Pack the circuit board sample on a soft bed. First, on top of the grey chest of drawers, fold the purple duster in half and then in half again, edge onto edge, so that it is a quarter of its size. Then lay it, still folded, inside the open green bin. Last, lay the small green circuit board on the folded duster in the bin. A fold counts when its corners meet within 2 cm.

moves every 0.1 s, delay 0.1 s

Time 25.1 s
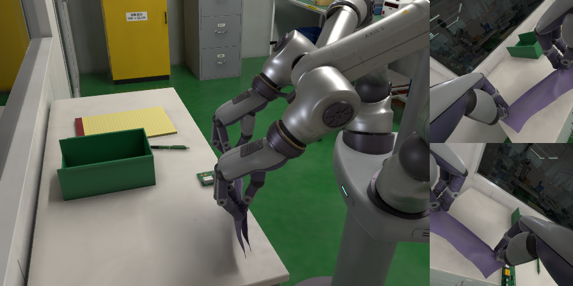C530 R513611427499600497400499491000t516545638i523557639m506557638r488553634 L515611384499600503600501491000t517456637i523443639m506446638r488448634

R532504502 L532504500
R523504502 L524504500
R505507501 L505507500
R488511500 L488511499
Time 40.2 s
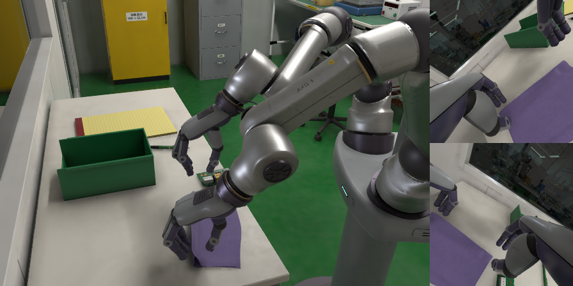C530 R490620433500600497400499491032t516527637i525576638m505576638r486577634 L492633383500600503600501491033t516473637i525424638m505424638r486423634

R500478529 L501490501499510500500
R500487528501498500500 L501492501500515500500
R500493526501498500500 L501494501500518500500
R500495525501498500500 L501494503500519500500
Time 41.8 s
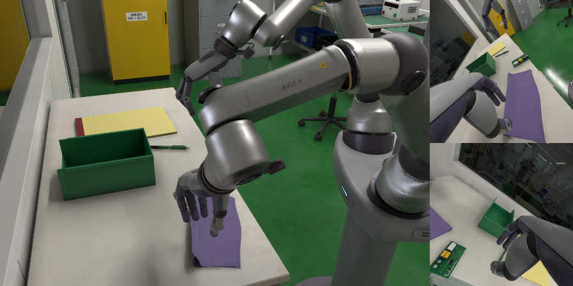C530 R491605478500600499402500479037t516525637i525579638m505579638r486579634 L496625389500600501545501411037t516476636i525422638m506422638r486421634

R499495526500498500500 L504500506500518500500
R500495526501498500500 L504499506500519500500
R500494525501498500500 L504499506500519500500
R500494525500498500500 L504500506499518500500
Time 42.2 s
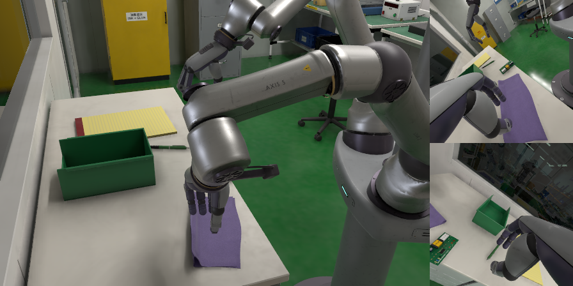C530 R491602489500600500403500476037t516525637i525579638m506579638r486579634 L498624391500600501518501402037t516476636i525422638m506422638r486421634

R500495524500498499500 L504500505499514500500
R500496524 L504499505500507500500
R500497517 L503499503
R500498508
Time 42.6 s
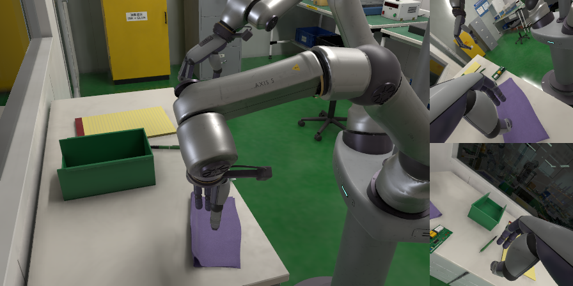C530 R491600500500600500403500474037t516525637i525579638m505579638r486579634 L500624394499600500502500400037t516476636i525422638m506422638r486421634

L500501501
R500500500
L500500500
L500506503
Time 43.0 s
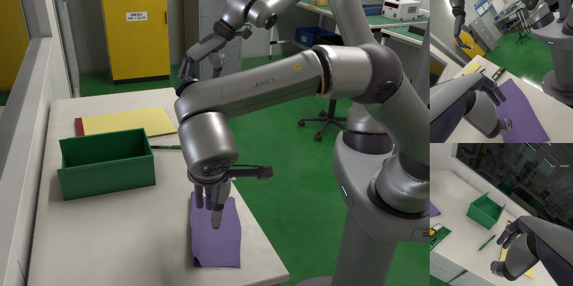C530 R491600501500600500403500474037t516525637i525579638m506579638r486579634 L500624394500600500502500400037t516476636i525422638m505422638r486421634

L501517510500501500500
L502525515
L502528517
L501526515
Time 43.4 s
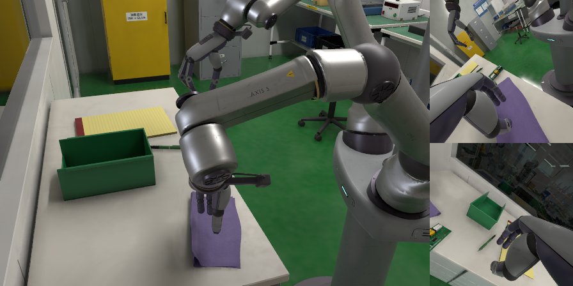C530 R491600501500600500403500474037t516525637i525579638m505579638r486579634 L501632399500600500501500400037t516476636i525422638m506422638r486421634

L500521512
L500513508
L500507505
L500504503
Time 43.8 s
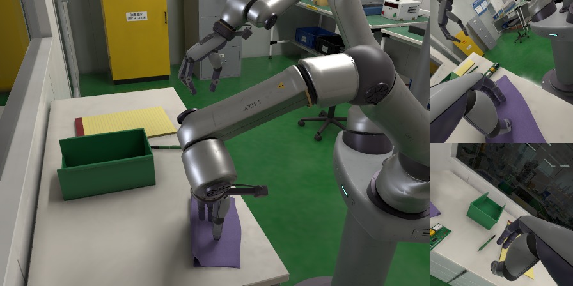C530 R491600500500600500403500474037t516525637i525579638m506579638r486579634 L501640403500600500501500400037t516476636i525422638m506422638r486421634

L500503502
L500503502
L500504502
L500503501m500498501
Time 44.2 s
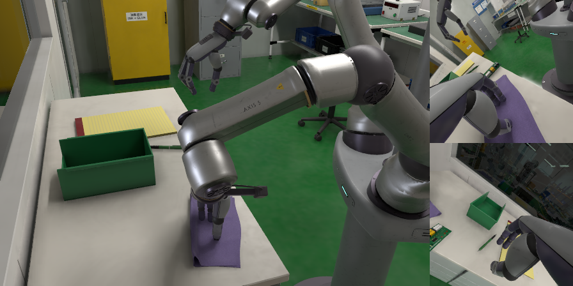C530 R491600501500600500403500474037t516525637i525579638m506579638r486579634 L501641404499600500501500400037t516476636i525422638m506423637r486421634

Lt500499501i500499501
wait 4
Li500499500m500498501
L500504500500500500500
hold
Lt500500499m500498500
L500504500500500500500t500493499i499506500m500505500r500506500
Lt500494500
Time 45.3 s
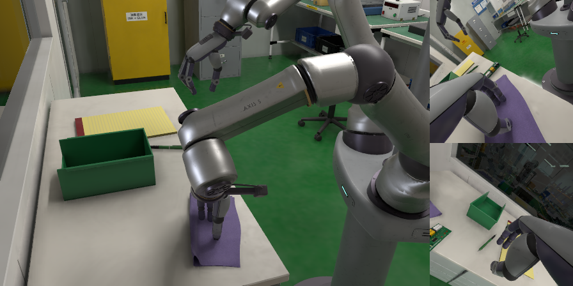C530 R491600501500600500403500474037t516525637i525579638m506579638r486579634 L501641404499600500501500400037t517475637i525422638m505422638r486421634

Li499506500r500506500
Lt500496500i499506500m500505500r501506500
Lt500495500i499506500m500505500r500506500
L501504500i499506500m500505500r501506500
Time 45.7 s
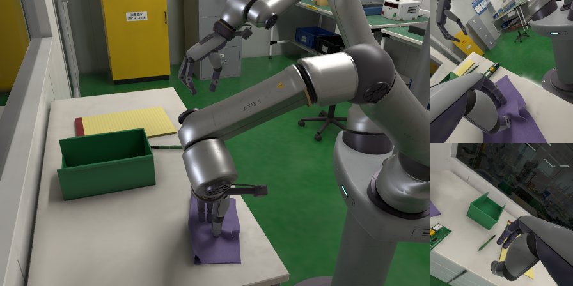C530 R491600501500600500403500474037t516525637i525579638m505579638r486579634 L501640404499600500501500400024t516469637i524430638m505428638r486429634

Lt500495500i499506500m500505500r501506500
Lt500495500i499506500m500505500r501506500
Lt500495500i499506500m500505500r501506500
Lt500495500i499506500m500505500r501506500
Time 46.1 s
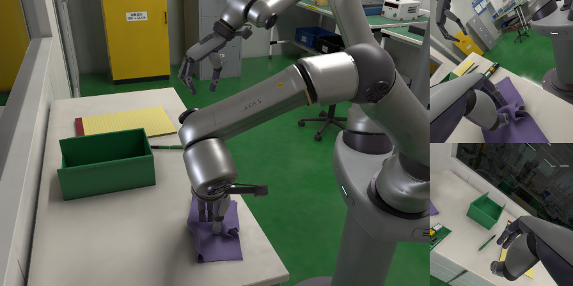C530 R491600501500600500403500474037t516525637i525579638m505579638r486579634 L501641404499600500501500400010t516463637i523438638m506436638r487438634

L500503499t500495500i499506500m500504500r501506500
Lt500494499i499506499m500505500r501506500
L500504499t501493499i499507498m500505500r501506500
Lt501497499i500503499m500505500
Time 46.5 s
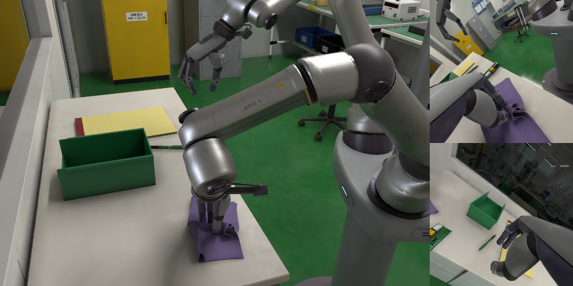C530 R491600501500600500403500474037t516525637i525579638m505579638r486579634 L501640404499600500501500400004t516461638i523442639m505440638r488444634

Lm500505500
Lm500505500
Lt501491497i500505498m500502499
Lt503475491i499514494m500505496
Lt505461482i498522490m500509494
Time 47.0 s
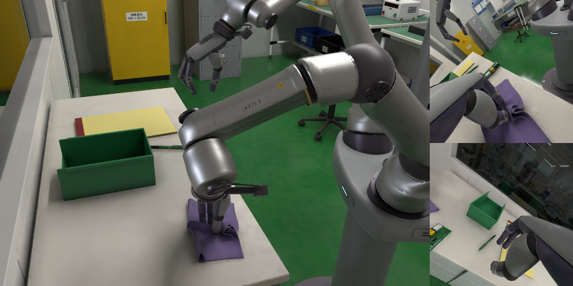C530 R491600501500600500403500474037t516525637i525579638m505579638r486579634 L501641404499600500501500400000t516461637i523444638m505445638r488448634

Lt506458478i498524487m500511493
hold
Li498525487m500512493
Lt506460479
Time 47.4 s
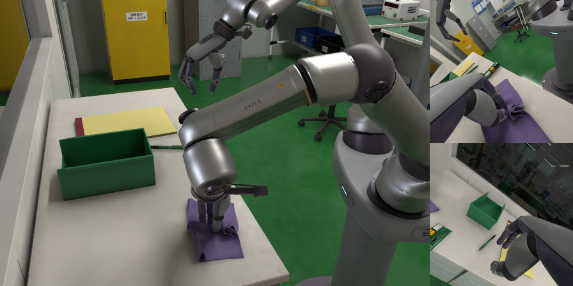C530 R491600501500600500403500474037t516525637i525579638m506579638r486579634 L501641404499600500501500400000t516457636i523443638m505444638r488448634

hold
Li498526487
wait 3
L500493498499500499500
L500481495
L501470492498500500500i498527487m500513493
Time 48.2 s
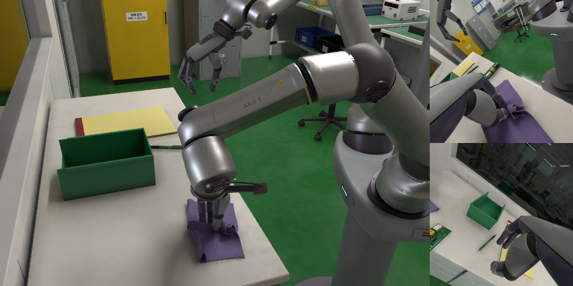C530 R491600501500600500403500474037t516525637i525579638m505579638r486579634 L501638404500600499501499400000t516457636i523443639m505444638r488448634

L501466489497500500500
L500465485497500499500
L500465479497500499500
L501469477496500500500t506460479
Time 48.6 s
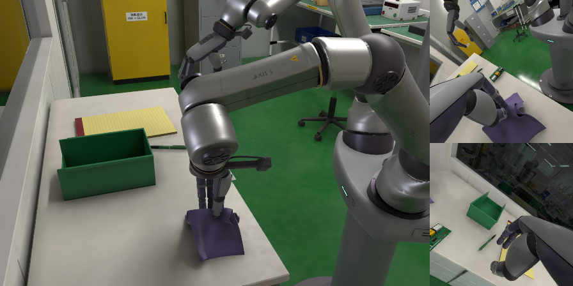C530 R491600500500600500403500474037t516525637i525579638m505579638r486579634 L501624398500600495501495400000t516457636i523443639m506444638r488448634

L501474477496500500500
L500480479
L500486485498500500500
L500497499499500500500m500514493
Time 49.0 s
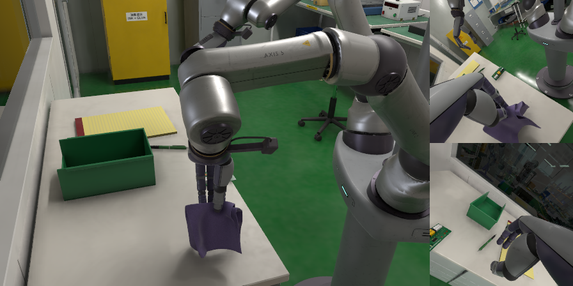C530 R491600500500600500403500474037t516525637i525579638m506579638r486579634 L501613388500600491501491400000t516457636i523443639m506444638r488448634

L500507513
L500513524502500499500i498528486
L499513530m500514492
L499514534502500500500
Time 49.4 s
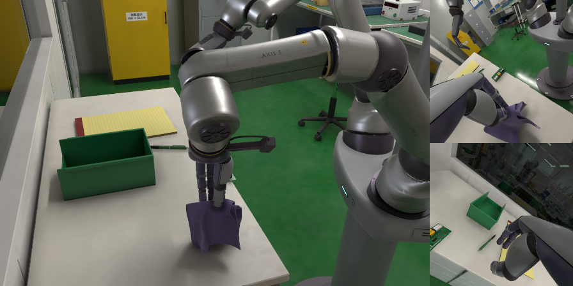C530 R491600500500600500403500474037t516525637i525579638m505579638r486579634 L501616395501600492501492400000t516457636i523443639m505444638r488448634

L499514536503500501500
L499514536503500501500
L499514535503500500500
L499518533503500500500
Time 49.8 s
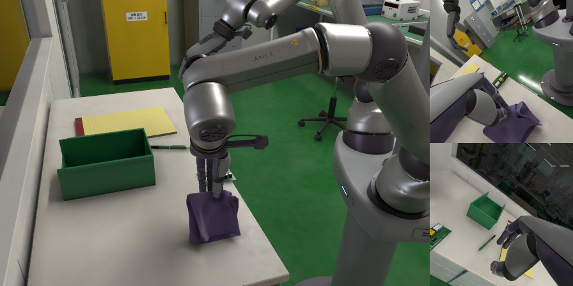C530 R491600500500600500403500474037t516525637i525579638m505579638r486579634 L501622410500600495501495400000t516457636i523443639m506444638r488448634

L500522530503500500500
L500525525
L499526520502500500500
L500523514502500501500
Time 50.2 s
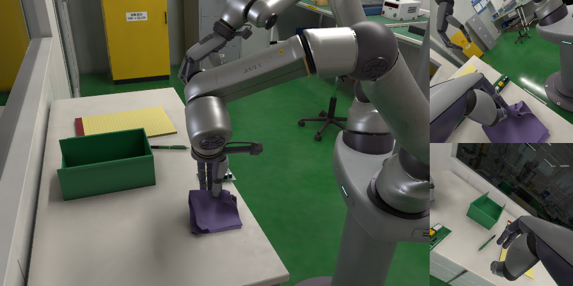C530 R491600501500600500403500474037t516525637i525579638m505579638r486579634 L501632423501600498501498400000t516457636i523443639m506444638r488448634

L500518510502500501500
L500509505
hold
hold
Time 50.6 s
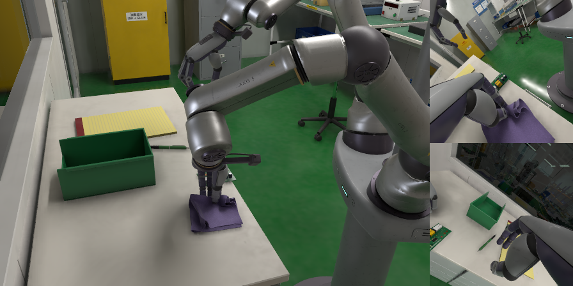C530 R491600501500600500403500474037t516525637i525579638m506579638r486579634 L501638426500600500501500400000t516457636i523443639m506444638r488448634

hold
Lt506461480
Lt504470487i498520491m500508495r500496500
Lt502489496i500504497m500499498r499492500
Lt501504500i501491500m500492499r499488500
Lt501507500i501489500m500492499r499490500
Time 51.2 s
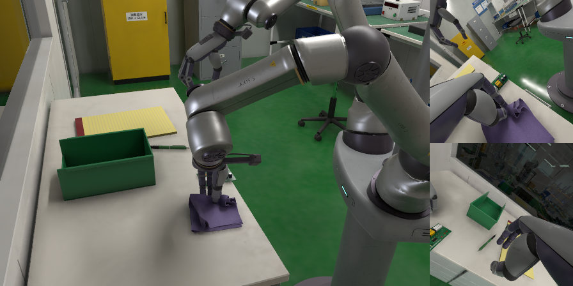C530 R491600500500600500403500474037t516525637i525579638m505579638r486579634 L501638426500600500501500400000t516456636i523441639m505441638r488442634

Lt501508501i501493499m500493500
Li500498499m500497500
Lt500501500i500502499
L500499500t500503500i500499500m500498500r500497500
L500492500t500505500i500496500m500495500r499495500
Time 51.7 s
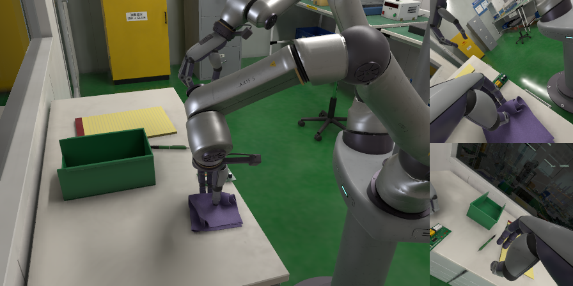C530 R491600500500600500403500474037t516525637i525579638m505579638r486579634 L501638426500600500501500400013t517463637i524434638m505434638r487434634

L500484499
L500476496
L500472493t500502500i500498500m500498500r500497500
L500475489t500502500i500497500m500498500
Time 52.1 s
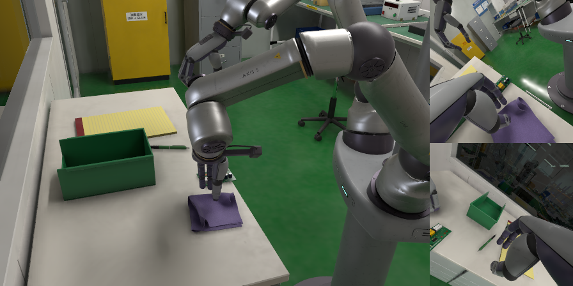C530 R491600500500600500403500474037t516525637i525579638m505579638r486579634 L501632425500600500501500400022t517468637i524430638m506429638r486429634

L501482486i500498500
L501491490
hold
hold
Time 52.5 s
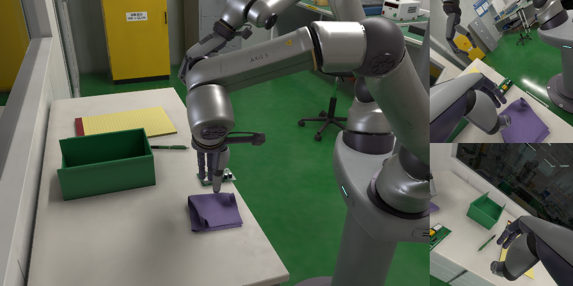C530 R491600501500600500403500474037t516525637i525579638m505579638r486579634 L501624421500600500501500400025t517469637i524428638m505427638r486427634

hold
L499504493504500500500
L499509486509500500500
L499512483512500500500
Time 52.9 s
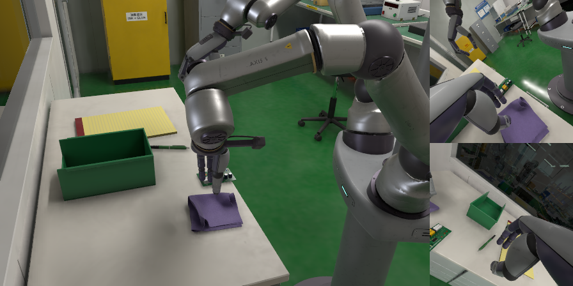C530 R491600500500600500403500474037t516525637i525579638m505579638r486579634 L500625419500600504501505400025t517469637i524428638m506427638r486427634

L499512486512500500500
L498514489509500500500
L497515493505500500500
L493512496
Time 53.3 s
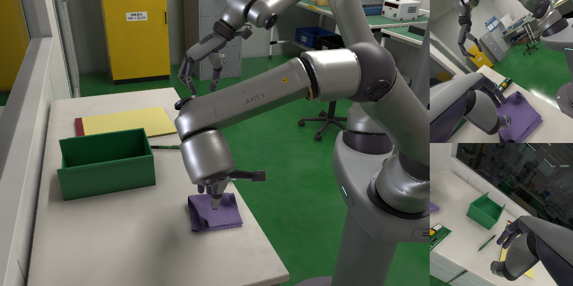C530 R491600501500600500403500474037t516525637i525579638m505579638r486579634 L500631414500598520501520402026t517469637i524428638m506427638r486427634

L488509498
L485507499500500500500
L485507499
L488509499
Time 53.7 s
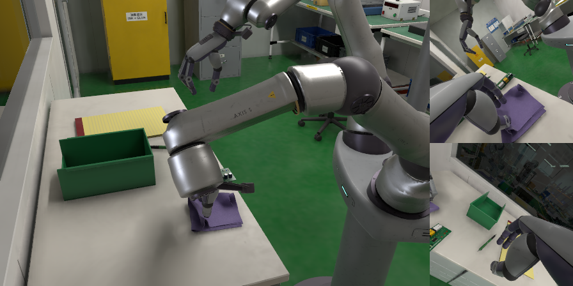C530 R491600500500600500403500474037t516525637i525579638m505579638r486579634 L494635413500598521501521402026t517469637i524428638m505427638r486427634

L491510500
L496507500
L499501500
L500493500
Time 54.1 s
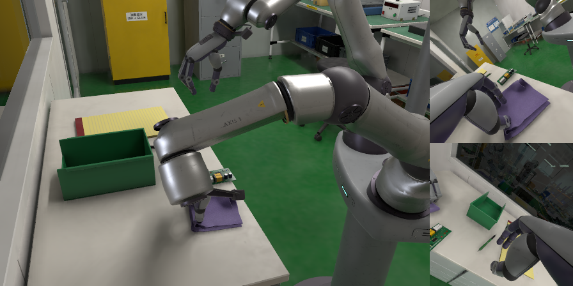C530 R491600500500600500403500474037t516525637i525579638m505579638r486579634 L492638413500598521501521402026t517469637i524428638m506427638r486427634

L500486501
L504480504496500500500
L508478508492500500500
L513479513489500500500
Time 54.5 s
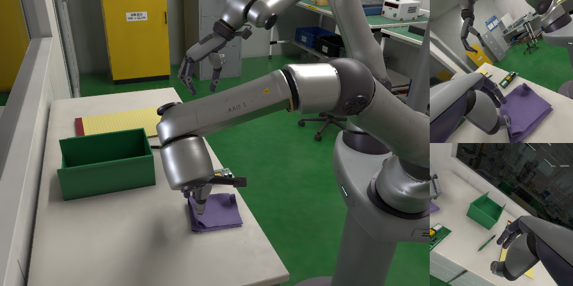C530 R491600501500600500403500474037t516525637i525579638m505579638r486579634 L493630415500599515501515401026t517469637i524428638m506427638r486427634

L515484516489500500500
L514487516491500500500
L511491512493500500500
L506495507
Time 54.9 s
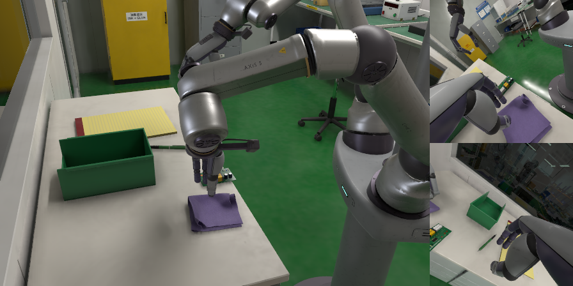C530 R491600500500600500403500474037t516525637i525579638m506579638r486579634 L498625420500600502501502400026t517469637i524428638m505427638r486427634

hold
hold
hold
L500504503499499499500
L500510510497497499500
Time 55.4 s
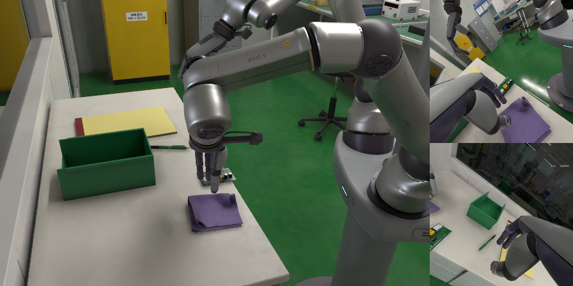C530 R491600500500600500403500474037t516525637i525579638m505579638r486579634 L500624421499600500501500400026t517469637i524428638m506427638r486427634

L499516517495495500500
L499520519495494500500
L499522517496495500500
L499522511498497500500
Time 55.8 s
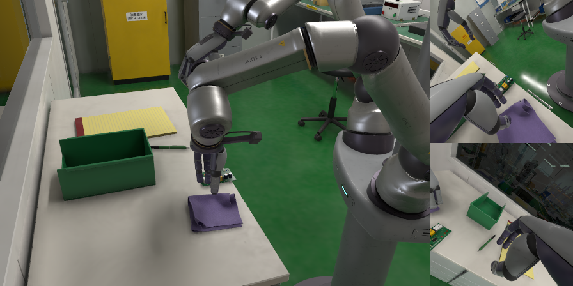C530 R491600501500600500403500474037t516525637i525579638m506579638r486579634 L499630427501600494508494400026t517469637i524428638m506427638r486427634

L500519505
L500516501
L500511500
L500506499
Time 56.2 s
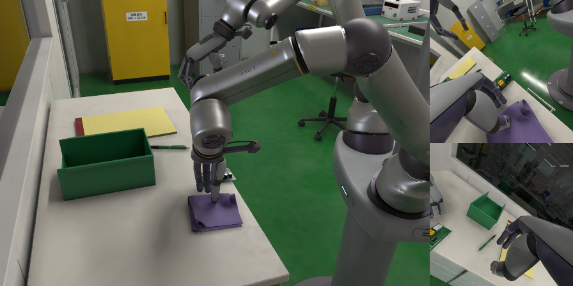C530 R491600500500600500403500474037t516525637i525579638m505579638r486579634 L499639429501600492510492401026t517469637i524428638m505427638r486427634

L500503499
L500503499
hold
hold
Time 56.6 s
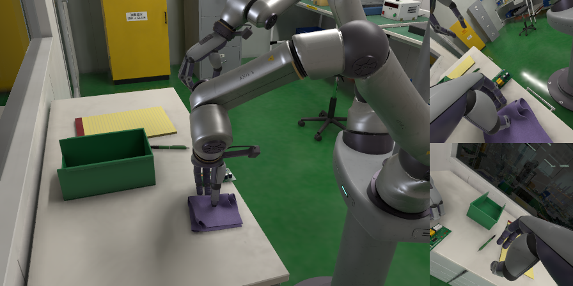C530 R491600501500600500403500474037t516525637i525579638m505579638r486579634 L499641429501600493510493401025t517469637i524428638m506428637r486427634

Lt500495500i500504500m500504500r501506500
hold
Lt500495500r501506500
Lt500495500i500504500m500504500r501506499
Lm500504501r501506500
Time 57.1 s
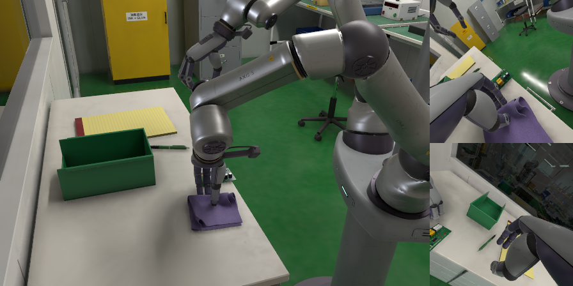C530 R491600501500600500403500474037t516525637i525579638m506579638r486579634 L499641429501600493511493401017t517465637i524431638m505431637r487433634

Lt500495500i500504501r501506500
L500503500t500495500i500504500m500504500r500505500
Lt500495500i500505500m500505500r501506500
L500503499t500494500i499506500m500505500r501506500
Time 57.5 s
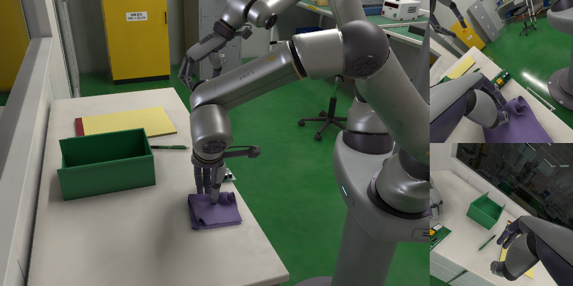C530 R491600501500600500403500474037t516525637i525579638m506579638r486579634 L499641429501600493511493401008t517460637i524436638m506436638r487441634

L500502499t500493499m500505500r500506500
Lt500497500i499506500m500505500
Lt500499499i499507499m500506500
Li499508498m500506499
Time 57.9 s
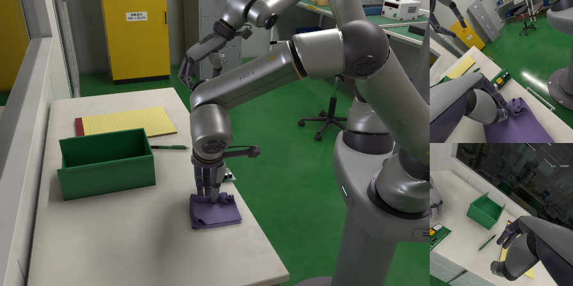C530 R491600500500600500403500474037t516525637i525579638m506579638r486579634 L499640429501600492511492401001t517458638i523440639m506441638r488447634

Lt500494499i500504499m500502499
Lt502479493i499510496m500504497
Lt504464484i498519491m500508494
Lt506455476i498526486m500513492
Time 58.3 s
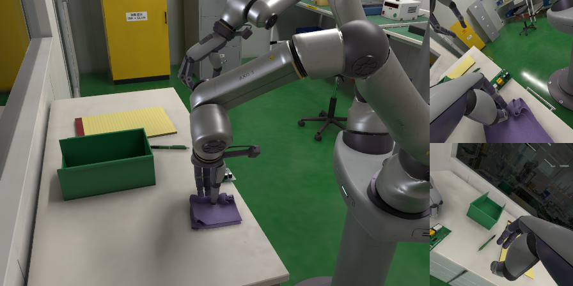C530 R491600500500600500403500474037t516525637i525579638m505579638r486579634 L499640429501600492511492401000t516459638i523443639m506443638r488447634

Li498527487
Lm500513493
hold
hold
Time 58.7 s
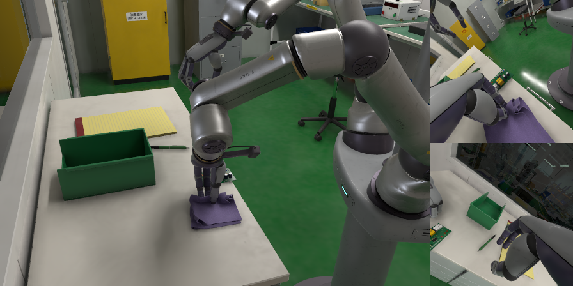C530 R491600500500600500403500474037t516525637i525579638m506579638r486579634 L499640429501600492511492401000t516457637i523442639m506443638r488447634

hold
L501493499
L501482499
L500471498
L500464497
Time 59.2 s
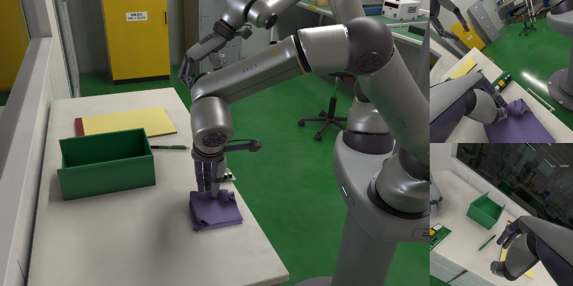C530 R491600501500600500403500474037t516525637i525579638m505579638r486579634 L499635429501600492511492401000t516457637i523442639m506443638r488447634

L500456497
L500452497500499500500
L498457498500493500500
L496466501500486500500
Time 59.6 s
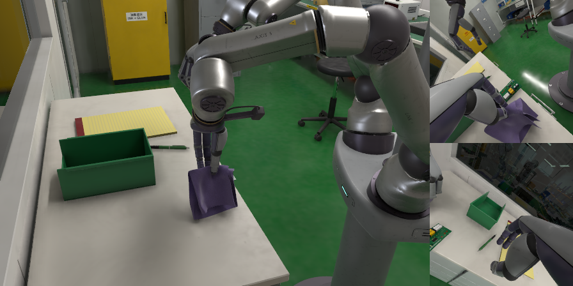C530 R491600500500600500403500474037t516525637i525579638m506579638r486579634 L499614427501600492515492401000t516457637i523442639m505443638r488447634

L493472503500483500500
L491474505501482501500
L489477507501482501500
L487478509501482501500
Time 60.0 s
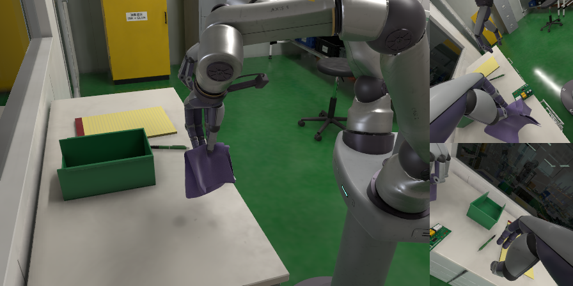C530 R491600500500600500403500474037t516525637i525579638m506579638r486579634 L496604429502600493537493407000t516457637i523442639m505443638r488447634

L485479510501481501500
L484481511500481501500
L482484512500482501500
L480486514501482502500
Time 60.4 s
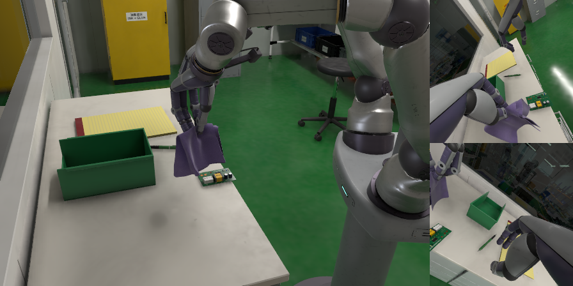C530 R491600500500600500403500474037t516525637i525579638m505579638r486579634 L489596434503600494561494421000t515457637i523442639m506443638r488447634

L479488514501481502500
L479490514500481501500
L477493514500482501500
L476495514501482501500
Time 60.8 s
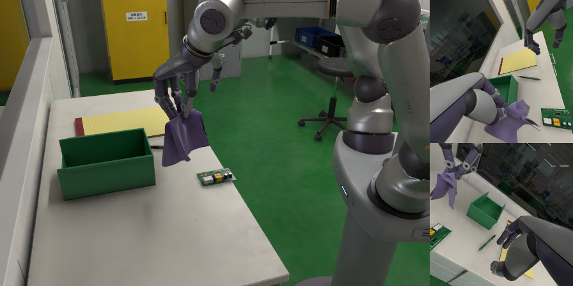C530 R491600500500600500403500474037t516525637i525579638m506579638r486579634 L480591440503600496581495441000t515456637i523442639m505443638r488447634

L476498513501481501500
L476500513500481502500
L476502514500481502500
L477502514501482501500
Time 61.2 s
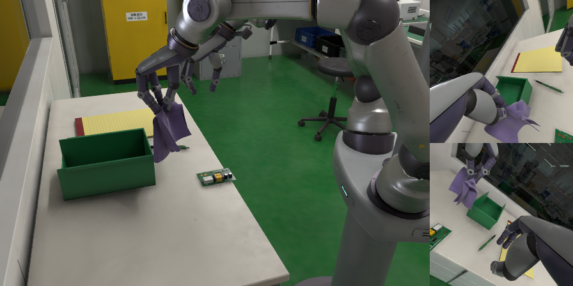C530 R491600501500600500403500474037t516525637i525579638m506579638r486579634 L470590446502600497594497466000t515456637i523442639m506443638r488447634

L476502513501482501500
L477503512500482502500
L481503511500485503500
L486501509501489504500
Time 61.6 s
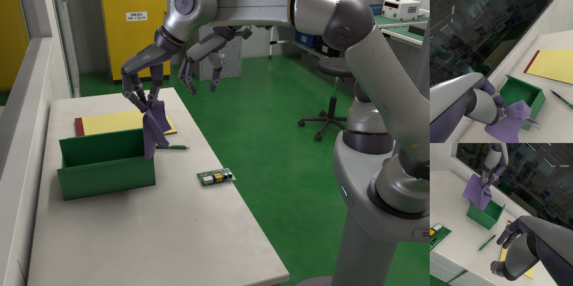C530 R491600501500600500403500474037t516525637i525579638m505579638r486579634 L459591452501600499600499494000t515456637i523442639m506442638r488447634

L488501506501490504500
L489501506501491504500
L489501507501491504500
L489501506501491505500
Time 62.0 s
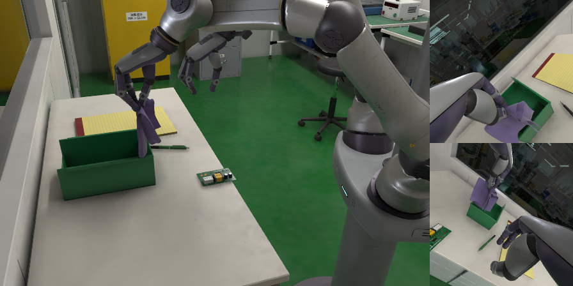C530 R491600500500600500403500474037t516525637i525579638m506579638r486579634 L454591454496600500600504507000t515456637i523442639m506442639r488447634

L488502507502491505500
L488502507502491505500
L485502509502491506500
L483502510502492507500
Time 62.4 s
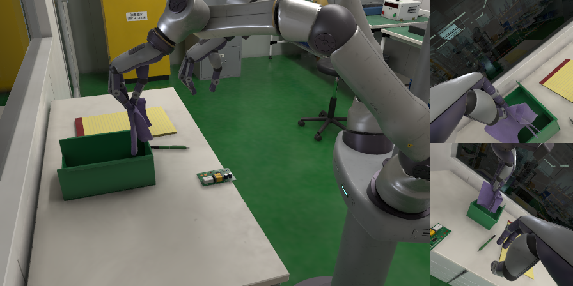C530 R491600500500600500403500474037t516525637i525579638m505579638r486579634 L449592458488599502597511521000t514456637i523442639m506442639r488447634

L488501507502496505500
hold
L499500500
hold
